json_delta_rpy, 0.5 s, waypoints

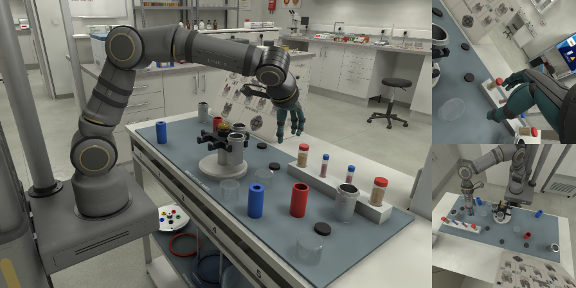R 489 -235 167, 2 -3 -100, 98 21 1, 59, tips 13 3 105, 18 75 105, 3 75 106. Base. Camera -64 -711 462, 51 75 -42, 83 -56 1

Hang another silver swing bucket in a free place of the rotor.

{"arm": {"position": {"x": 21.5, "y": -177.7, "z": -33.8}, "rotation": {"roll": 1.5, "pitch": 0.9, "yaw": -32.5}, "thumb": {"thumb_x": 0.1, "thumb_y": -0.3, "thumb_z": -0.2}, "index": {"index_x": -0.1, "index_y": -0.3, "index_z": -0.1}, "middle": {"middle_x": 0.1, "middle_y": -0.5, "middle_z": 0.0}}}
